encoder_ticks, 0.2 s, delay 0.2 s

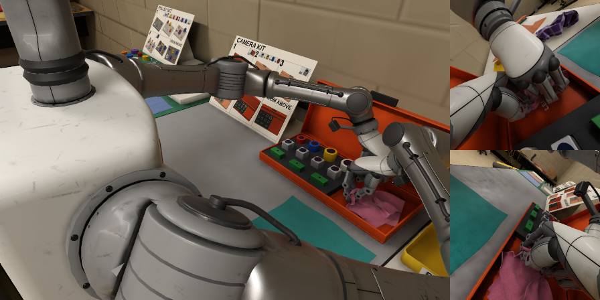R joints 57 38 -50 93 90 -71 -39, 643 -63 32, 0 0 -100, -7 100 0, 0, tips 20 55 131, 28 64 136, 4 53 132, -11 46 60. L joints 74 25 -68 69 99 -56 -37, 718 -49 32, 0 0 -100, -6 100 0, 0, tips 18 -48 133, 29 -59 137, 5 -38 127, -11 -47 60. Torso joints 622. Base. Camera 32 -382 585, 45 70 -56, 84 -54 0
2691,2477,1483,3106,3069,1240,1603,0,20,55,131,28,64,136,4,53,132,-11,46,60,2894,2331,1274,2828,3169,1409,1627,0,18,-48,133,29,-59,137,5,-38,127,-11,-47,60,622,0,0,2048

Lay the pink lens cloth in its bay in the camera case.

2699,2465,1482,3090,3067,1240,1602,0,23,82,114,21,40,126,5,43,126,-11,46,61,2893,2333,1279,2815,3174,1401,1610,0,22,-82,113,19,-32,125,5,-36,125,-11,-47,60,622,0,0,2048
